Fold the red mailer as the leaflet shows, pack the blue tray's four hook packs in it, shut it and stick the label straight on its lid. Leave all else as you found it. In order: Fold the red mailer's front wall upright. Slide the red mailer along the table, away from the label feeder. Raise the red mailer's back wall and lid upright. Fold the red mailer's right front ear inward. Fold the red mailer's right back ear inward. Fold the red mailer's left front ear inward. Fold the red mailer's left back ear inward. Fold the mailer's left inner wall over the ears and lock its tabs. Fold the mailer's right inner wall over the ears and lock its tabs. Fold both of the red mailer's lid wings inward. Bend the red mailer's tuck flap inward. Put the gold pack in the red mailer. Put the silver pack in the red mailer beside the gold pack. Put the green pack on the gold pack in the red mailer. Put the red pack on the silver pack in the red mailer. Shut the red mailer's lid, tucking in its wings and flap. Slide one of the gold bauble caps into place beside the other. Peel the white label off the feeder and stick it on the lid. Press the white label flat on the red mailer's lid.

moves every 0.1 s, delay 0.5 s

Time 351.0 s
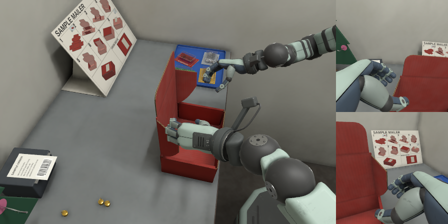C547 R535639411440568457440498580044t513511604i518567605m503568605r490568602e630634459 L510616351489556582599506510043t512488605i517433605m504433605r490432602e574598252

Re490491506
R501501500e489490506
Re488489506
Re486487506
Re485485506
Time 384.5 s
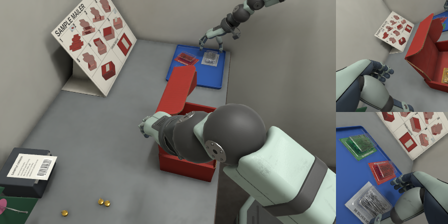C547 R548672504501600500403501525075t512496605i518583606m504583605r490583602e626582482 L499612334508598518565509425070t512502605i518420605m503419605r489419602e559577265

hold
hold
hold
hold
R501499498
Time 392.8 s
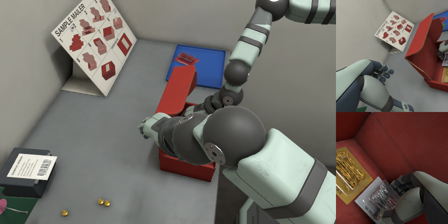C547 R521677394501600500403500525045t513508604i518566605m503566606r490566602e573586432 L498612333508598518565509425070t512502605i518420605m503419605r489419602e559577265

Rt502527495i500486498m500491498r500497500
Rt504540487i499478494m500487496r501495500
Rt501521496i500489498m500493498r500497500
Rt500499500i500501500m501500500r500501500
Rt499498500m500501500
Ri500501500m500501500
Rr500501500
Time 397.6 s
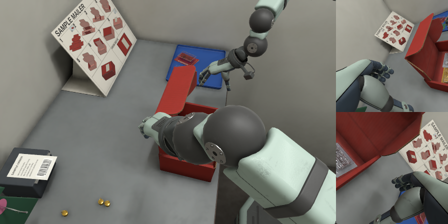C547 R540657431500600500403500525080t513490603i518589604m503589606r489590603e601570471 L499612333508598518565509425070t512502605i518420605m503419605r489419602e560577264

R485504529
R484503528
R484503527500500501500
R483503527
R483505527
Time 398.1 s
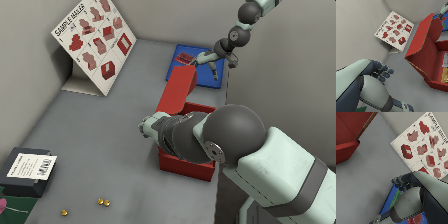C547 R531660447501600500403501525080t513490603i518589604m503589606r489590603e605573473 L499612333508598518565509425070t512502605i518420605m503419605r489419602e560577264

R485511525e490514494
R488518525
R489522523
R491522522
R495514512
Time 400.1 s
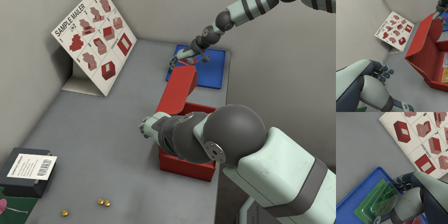C547 R516678476500600500403500524080t513491603i518588604m504588605r489589603e597587467 L499612333508598518565509425070t512502605i518420605m503419605r489419602e560577265

Rt500509501i500491501m500496500r500496500
Rt500508501m500496500
Rt500506500i500494500m500496500r500496500
Rt500501500i500500501m500496499r500496500
Rm500496500
Rt500503501i500496501m499500500r500496500
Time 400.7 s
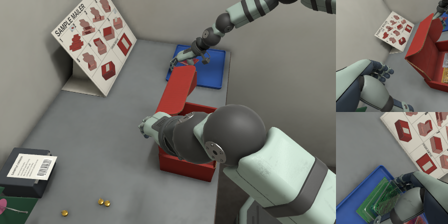C547 R516679476500600500403500524075t513496604i518582605m504585605r489587603e597587467 L499612333508598518565509425070t512502605i518420605m503419605r489419602e560577265

Rt500510501i500492500r500493500
Rt500517501i500490500m500498500
Rt500520500i500491500m500496500r500499500
Ri500491501r500499500
hold
Rt499517500i500489501
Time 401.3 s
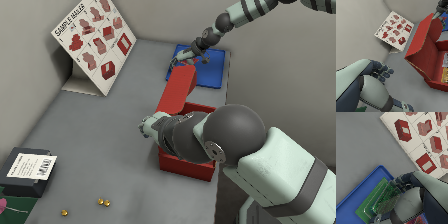C547 R516679476500600500403500524072t513497604i518581606m503582605r489581603e597587467 L499612333508598518565509425070t512502605i518420605m503419605r489419602e560577265

R501499499
hold
hold
R501499499
hold
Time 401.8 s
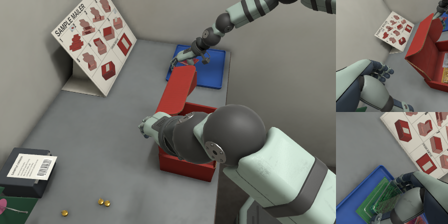C547 R516679476500600500403500524069t513500604i518581605m503582605r489581602e597587467 L499612333508598518565509425070t512502605i518420605m503419605r489419602e560577265

hold
R501497499
R501495499
R501493500
R501492499
R501485499
R501478499
R501476499
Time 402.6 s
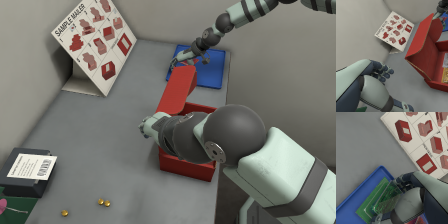C547 R516679475500600500403500524069t513499604i518581605m503582605r489581602e597587467 L499612333508598518565509425070t512502605i518420605m503419605r489419602e560577265

R500479500
R500487500
hold
hold
hold
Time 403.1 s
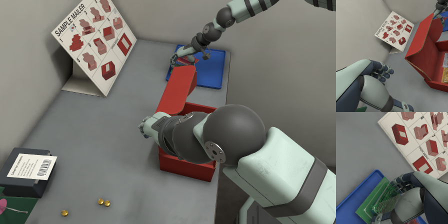C547 R516671475500600500403500524069t513499604i518581605m503582605r489581602e599581469 L499612333508598518565509425070t512502605i518420605m503419605r489419602e560577265

R511495486
R521492473e514493510
R525490469
R525490469
R524490468
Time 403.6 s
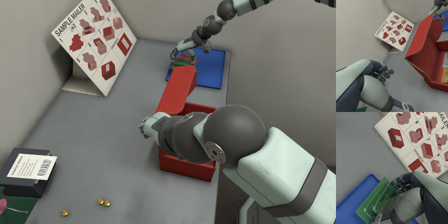C547 R516667475500600500403500524069t513499604i518581605m503582605r489581602e599579470 L499612333508598518565509425070t512502605i518420605m503419605r489419602e559577265

R523490468
R523490469t501516500r501496501
R524490470
R524489470500501499500
R523487470i499490501r500498500
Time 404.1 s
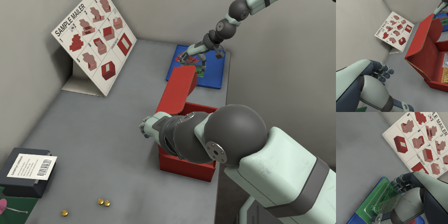C547 R528662460500600500403500524069t513500604i518581605m503582605r489581602e607574475 L499612333508598518565509425070t512502605i518420605m503419605r489419602e560577264

R522487469
R520489468500500500500e490497494
R510494466
R498499464
R492499463
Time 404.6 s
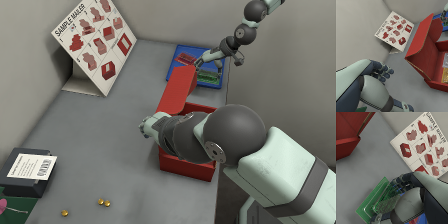C547 R540657443500600500403500525069t513499604i518581605m503582605r490581603e608570475 L499612333508598518565509425070t512502605i518420605m503419605r489419602e560577265

R491498463
R492498463
R492498463
R492498462t499516500r501497500
R491499463
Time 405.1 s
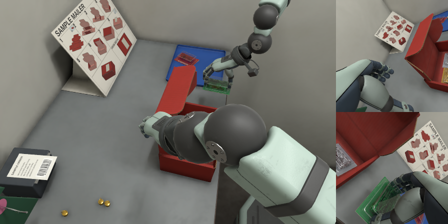C547 R543654424500600500403500525069t513500604i517581605m503582605r489581602e596568467 L499612333508598518565509425070t512502605i518420605m503419605r489419602e560577265

R491501463e480506465
R490501463
R491500464
R491499464
R488500468
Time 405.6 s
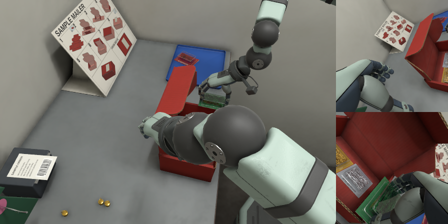C547 R537654404500600500403500525069t513500604i517581605m503582605r490581602e580567448 L499612333508598518565509425070t512502605i518420605m503419605r489419602e560577264

R483501473
R479502475
R477503475
R478503475e496512473
R481504477
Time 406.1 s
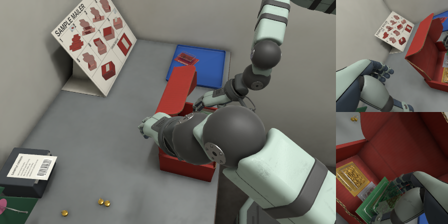C547 R531654384501600500403500525069t513500604i517581605m503582605r490581602e572569428 L499612333508598518565509425070t512502605i518420605m503419605r489419602e559577265

R489510487
R496517497
R498519501
R498518502i501490501r500496501
R497518502
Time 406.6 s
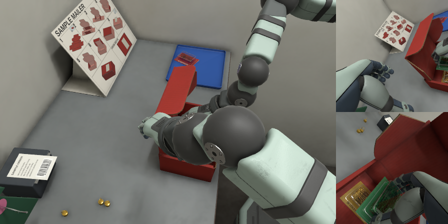C547 R518656371501600500403501525069t513500604i517581605m503582605r490581602e569574413 L498612333508598518565509425070t512502605i518420605m503419605r489419602e559577265

R498518501
R499515501r500497500
R501512501
R502511501
R503509500
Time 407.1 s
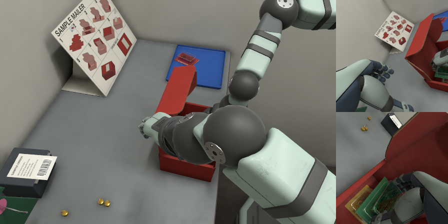C547 R516666370501600500403501525069t513500604i518581605m503582605r490581602e569580410 L499612333508598518565509425070t512502605i518420605m503419605r489419602e559577265

R502505500
hold
hold
hold
Rt500521500i500487501m500495500r500496501
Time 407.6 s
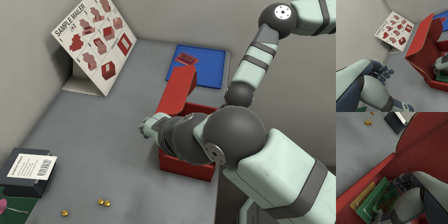C547 R515674370501600500403500525069t513500604i518581605m503582605r490581602e569585409 L499612333508598518565509425070t512502605i518420605m503419605r489419602e559577265

Rt501535496i499479500m500490500r500494501
Rt502545492i499473500m500487500r500492501
Rt502543492i499474499r500493501
R502501502t501534496i500480500m500491500r500495500
Rt500511501i500494501m500497500r500499500
R501501501t500499500i500501500m500501500r500501500
Rt500499500
Ri500501500m500501500r500501500
Rt500501500i500501500m500501500r500501500
Rt500498500i500503500m500503500r500503500
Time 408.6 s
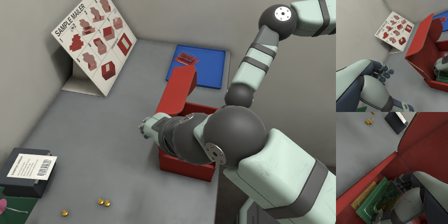C547 R515674370500600500403500525068t513500604i518581605m503581605r489581602e569585409 L499612333508598518565509425070t512502605i518420605m503419605r489419602e559577265

Rt500493500i500506500m500507500r500506500
Rt500490498i500506499r500506500
Rt500494499r500505500
hold
hold
R502497501t500501500
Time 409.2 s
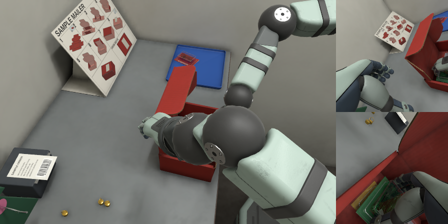C547 R515674370500600500403500525075t513496604i518584605m503584605r489584602e570585408 L499612333508598518565509425070t512502605i518420605m503419605r489419602e559577265

R503489501
R504480501
R504475501
R507474502
R515476508e500486516
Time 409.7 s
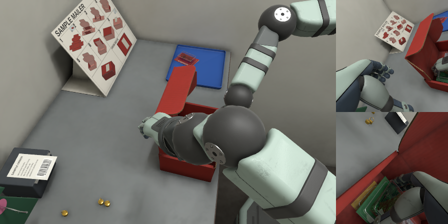C547 R515674370500600500403500525080t513489603i518589604m503589605r489590602e569585408 L499612333508598518565509425070t512502605i518420605m503419605r489419602e559577265

R523479516 Le498500502
R527482520
R526484518
R515488510
R506496503
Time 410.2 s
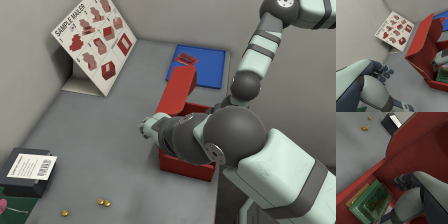C547 R519662371500600500403500525080t513490603i518589604m503589605r489590602e569577413 L498612333508598518565509425070t512502605i518420605m503419605r489419602e560576265

hold
hold
hold
hold
R502499502
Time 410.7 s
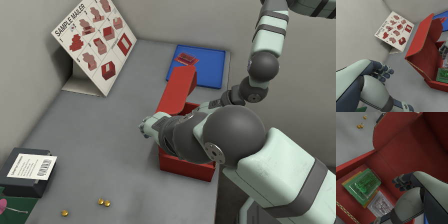C547 R529655378500600500403500525080t513490603i518589604m503589605r489590602e570572422 L499612333508598518565509425070t512502605i518420605m503419605r489419602e559577265

hold
hold
R501500501
hold
hold
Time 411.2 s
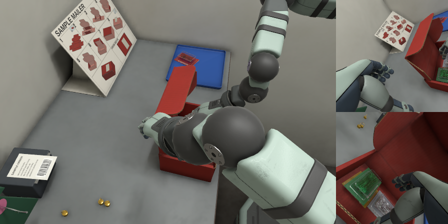C547 R529656378500600500403500525080t513490603i518589604m503589605r489590602e570572422 L499612333508598518565509425070t512502605i518420605m503419605r489419602e559577265

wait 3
R505499516
R509499531
R512500539
R513501540
R513502539e515500538
R512501537
R512500537
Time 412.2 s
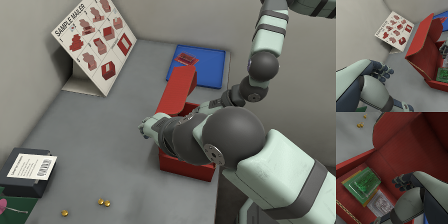C547 R530656382500600500403500525080t513490603i518589604m503589605r489590602e572571429 L498612333508598518565509425070t512502605i518420605m503419605r489419602e559577265

R512499538
R512499540e527501538
R512500540
R513501539
R511500537
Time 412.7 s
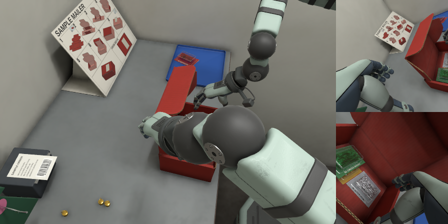C547 R536657403500600500403500525080t513490603i518589604m503589605r489590602e580569449 L499612333508598518565509425070t512502605i518420605m503419605r489419602e559577265

R503501537500502500500
R494503537500504500500
R488504537500505500500
R487503536500505500500
R489502535500505500500e512506508
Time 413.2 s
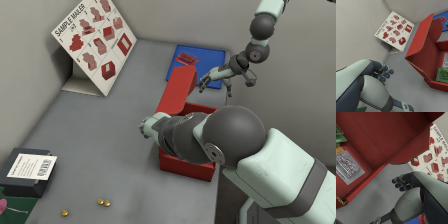C547 R542657424500600500403500525080t513490603i518589604m503589605r489590602e596569467 L499612333508598518565509425070t512502605i518420605m503419605r489419602e559577265

R490502535500505501500
R490504535500505501500
R490505534500506500500
R489505534500506500500
R488505535500505500500
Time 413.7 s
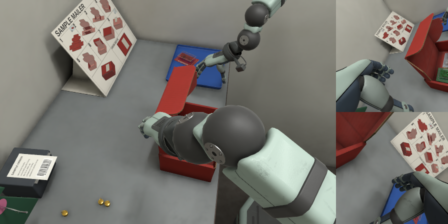C547 R538659444501600500405501532080t513490603i518589604m503589605r489590602e606571474 L498612333508598518565509425070t512502605i518420605m503419605r489419602e559577265

R488504536500505501500
R488503536500505501500
R490502534500505500500
R491503532500505500500
R492509531501504500500
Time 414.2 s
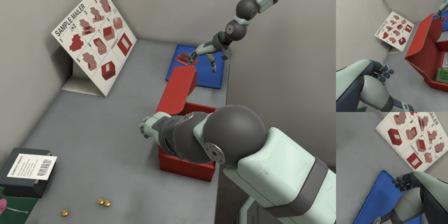C547 R532661463501600500409501542080t513490603i518589604m503589605r489590602e608573475 L499612333508598518565509425070t512502605i518420605m503419605r489419602e560577265

R492515529501503500500
R493517528500503501500e488520491
R492517528500504501500 Le498501503
R493517529500504500500
R494514526501503500500
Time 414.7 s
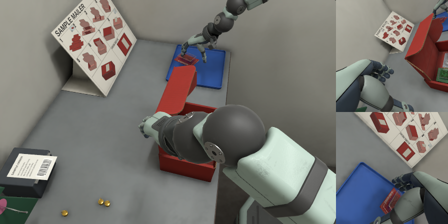C547 R525664482500600499413501550080t513490603i518589604m503589605r489590602e604575473 L499612334508598518565509425070t512502605i518420605m503419605r489419602e560577265

R497507516501502501500
hold
hold
R502498500
hold
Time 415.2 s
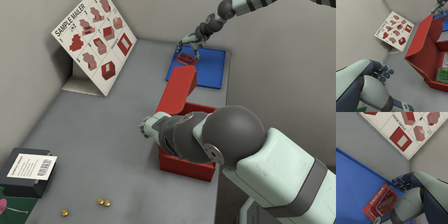C547 R521673498501600499417501555080t513490603i518589604m503589605r489590602e597586467 L499612334508598518565509425070t512502605i518420605m503419605r489419602e560577265

hold
hold
hold
hold
hold
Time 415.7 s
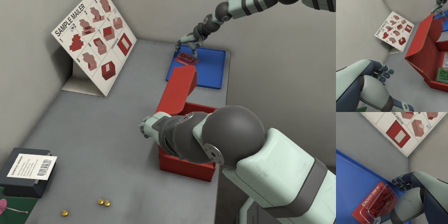C547 R520675501500600500417500556080t513490603i518589604m503589605r489590602e597588466 L499612333508598518565509425070t512502605i518420605m503419605r489419602e559577265

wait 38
R501502500t500501501i500499501m500499500r500499500
R502505500t500502501i500498501m500498500r500498500
R502506499t500500501i500499501m501500500r500499500
R501506499m501500500
R502507499
R503506500t500501500
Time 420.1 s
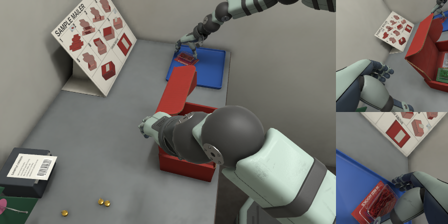C547 R520675501500600500417500556080t513490603i518589604m503589605r489590602e596588466 L499612333508598518565509425070t512502605i518420605m503419605r489419602e559577265

R502503500
hold
R501499499
hold
hold
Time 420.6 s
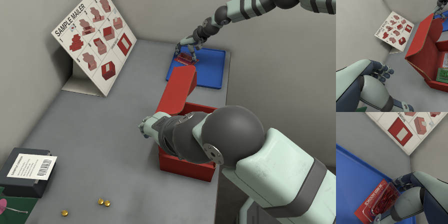C547 R520679501500600500417500556080t513490603i518587605m504588605r489589602e596591464 L499612333508598518565509425070t512502605i518420605m503419605r489419602e559577265

hold
R501499498
hold
R502498498t501501500
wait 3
Rt500501501i500497500m499497500r500497500
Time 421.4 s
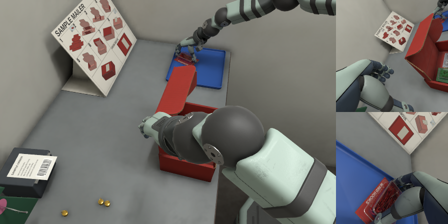C547 R520680501500600500417500556080t512490603i518587605m504588605r489589602e595592464 L499612333508598518565509425070t512502605i518420605m503419605r489419602e559577265

Ri499500500m499495500r500496500
Ri500501500
Rm500495500r500496500
Rm500495500r500496500
Rm500495500r500496500
R501499499m500495500r500496500
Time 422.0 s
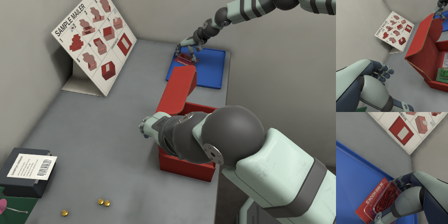C547 R521680501500600500417500556080t513491603i518585605m503587605r489587603e596591464 L499612334508598518565509425070t512502605i518420605m503419605r489419602e559577265

Rm500495500r500496500
Rt500503501m501500500
R501497499t500510502i500497501m500499500
R501495499t500516503i500494502m500498500
R500494500t500517503i500492502m500495500r500498500
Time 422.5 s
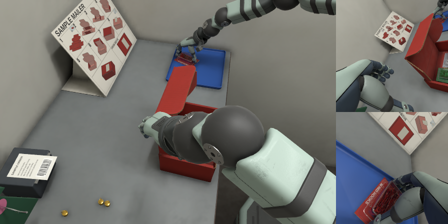C547 R521680501500600500417500556079t513491604i518587605m503579605r489581602e596591464 L499612333508598518565509425070t512502605i518420605m503419605r489419602e559577265

R500493500m500494500r500497500
R501488499t499512502m500493500
R502481499r501496500
R503477499t498513502
R502477499i500496501
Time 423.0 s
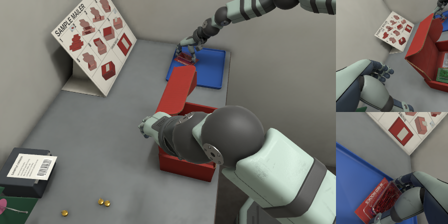C547 R520678501500600500417500556073t514496605i518584606m503580605r489579602e595591464 L499612334508598518565509425070t512502605i518420605m503419605r489419602e559577265

R501483499
R501491500
hold
hold
hold
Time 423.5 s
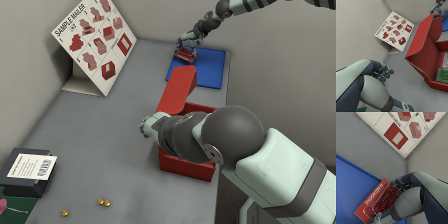C547 R520669501500600500417500556073t513496605i518583606m503579605r490579602e598583468 L499612334508598518565509425070t512502605i518420605m503419605r489419602e560577265

R506497484500498500500
R512494470500496500500
R514491465500495500500
R513491465500495500500
R513491466500495500500e512493507
R514491467500495500500 Le498500503
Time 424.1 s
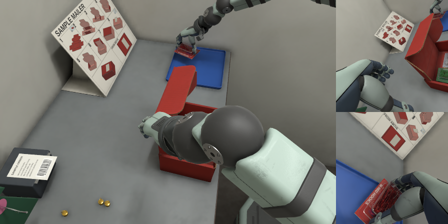C547 R520667501500600500417500556073t513496605i518583606m503579606r490579602e600580470 L499612334508598518565509425070t512502605i518420605m503419605r489419602e559577265

R515491466499495500500
R515491466499495499500
R514489466500495500500
R514490467500495500500
R514491467500495500500
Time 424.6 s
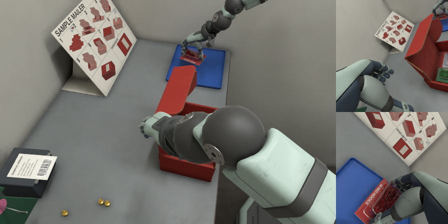C547 R527663482500600500412500548073t513496605i518583606m503579606r490579602e608574475 L498612333508598518565509425070t512502605i518420605m503419605r489419602e560576265

R513493466500495500500
R512494466500495500500
R512495466499495499500
R514494465499495499500
R515493465500495500500t499512502i499496501m501493500r500495501
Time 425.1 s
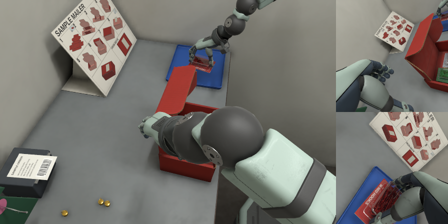C547 R534658464500600500408500540073t513496605i518583606m503579606r490579602e612571477 L499612333508598518565509425070t512502605i518420605m503419605r489419602e559577265

R515492465500495500500
R512493466500495500500
R504496466r500497500
R496499467500499500500
R492501468
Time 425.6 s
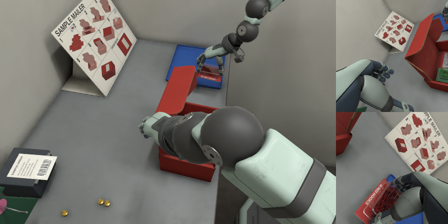C547 R541655445500600499405500531073t513496605i518583606m503579606r490579602e609569476 L499612333508598518565509425070t512502605i518420605m503419605r489419602e559577265

R492501469
R493500468e472503473
R492500468
R493500468
R492499468
